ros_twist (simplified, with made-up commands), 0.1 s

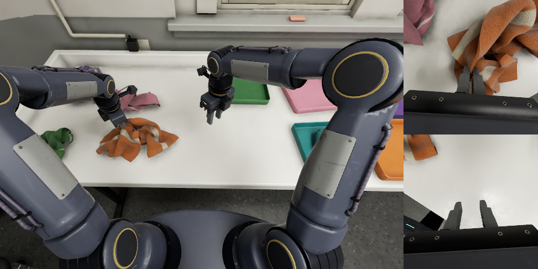R 473 -43 148, -6 6 -100, 68 -73 -8, 33. L 490 314 87, 12 8 -99, -81 -56 -14, 4. Base. Head 0 56. Camera 44 1 681, 56 0 -83, 0 -100 0

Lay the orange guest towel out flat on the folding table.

right_twist: {linear: {x: 0.000, y: 0.000, z: 0.000}, angular: {x: 0.00, y: 0.00, z: 0.00}}
right_gripper: {position: 0.033}
left_twist: {linear: {x: 0.001, y: -0.004, z: 0.021}, angular: {x: 0.00, y: 0.00, z: 0.00}}
left_gripper: {position: 0.024}
cmd_vel: {linear: {x: 0.000, y: 0.000}, angular: {z: 0.00}}
head: {pan: 0.00, tilt: 0.00}
